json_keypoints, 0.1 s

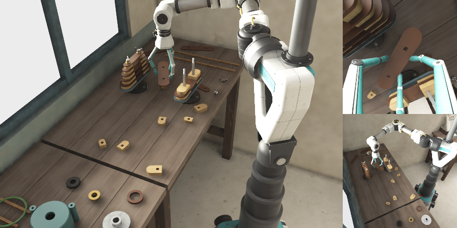R 273 -646 92, 0 0 -100, -99 14 0, 66, tips 0 -42 199, 33 19 199, -33 19 200. Base. Camera 481 841 1051, -12 -77 -63, -98 17 -3
{"arm": {"points": [273.0, -645.7, 212.4, 315.2, -651.5, 92.4, 230.5, -639.6, 92.5], "thumb": [0.0, -41.6, 199.2], "index": [33.0, 19.4, 199.1], "middle": [-32.5, 19.0, 199.5]}, "base": [0.0, 0.0, 0.000]}

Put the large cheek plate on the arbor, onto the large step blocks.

{"arm": {"points": [261.9, -625.8, 267.5, 295.6, -634.5, 147.5, 227.8, -616.6, 147.6], "thumb": [0.0, -34.3, 198.4], "index": [31.5, 14.8, 198.0], "middle": [-31.0, 13.4, 199.0]}, "base": [0.1, 0.0, 0.000]}
